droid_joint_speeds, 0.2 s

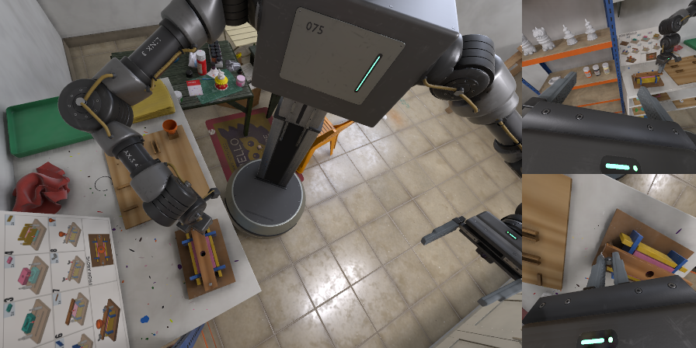R joints 69 30 -95 95 -76 -20 167, 485 -214 96, 0 0 -100, 24 97 0, 14. L joints -8 65 29 134 -48 8 -122, 464 328 452, 65 -71 -28, -75 -53 -39, 110. Torso joints 904. Camera 625 -62 862, -45 -1 -89, -30 94 14

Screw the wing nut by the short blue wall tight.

[0.02, -0.02, -0.04, -0.05, 0.02, 0.05, -0.38, 0.54, 0.01, 0.01, -0.02, 0.00, 0.01, -0.01, 0.00, 0.00, 0.000]
